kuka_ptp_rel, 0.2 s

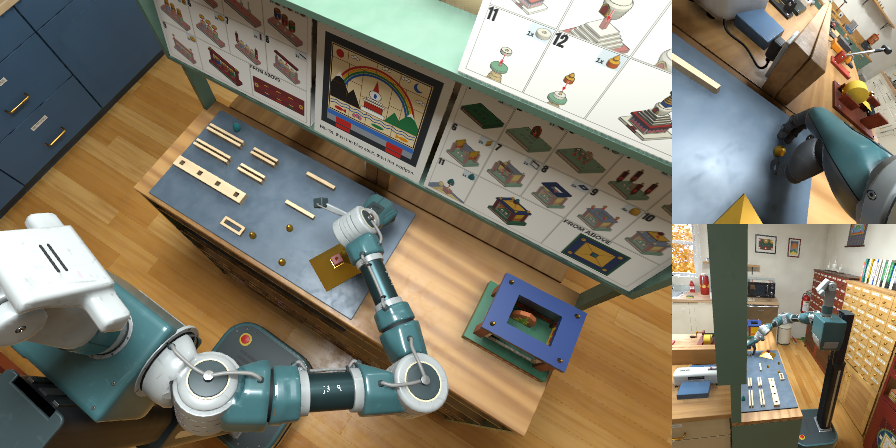R joints 63 54 -76 110 41 -67 61, 561 -160 26, 0 1 -100, 100 2 0, 33, tips 15 23 125, 23 71 126, 6 71 125, -10 41 66, -21 39 59. Torso joints 693. Base. Camera 183 -367 1027, 30 26 -92, 57 -82 -5

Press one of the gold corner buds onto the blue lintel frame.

PTP_REL {A1 -0.05, A2 0.04, A3 0.00, A4 -0.02, A5 -0.02, A6 0.07, A7 -0.02}
GRIP(32.5)
SET_thumb({thumb_x -0.1, thumb_y 3.0, thumb_z 0.0})
SET_index({index_x 0.0, index_y -2.6, index_z 0.0})
SET_middle({middle_x 0.0, middle_y -3.1, middle_z -0.4})
